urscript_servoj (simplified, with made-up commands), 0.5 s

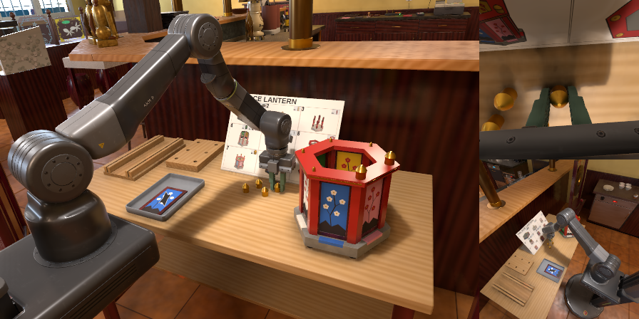R joints 10 71 62 0 47 -16, 659 -175 17, 0 0 -100, 10 -99 0, 23. Torso joints 540. Base. Camera -222 -630 610, 74 51 -44, 54 -84 -7
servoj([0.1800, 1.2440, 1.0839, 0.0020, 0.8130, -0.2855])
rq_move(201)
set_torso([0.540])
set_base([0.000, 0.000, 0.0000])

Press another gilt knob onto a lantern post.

servoj([0.1926, 1.1162, 1.1053, 0.0019, 0.9192, -0.2978])
rq_move(255)
set_base([0.000, 0.000, -0.0001])
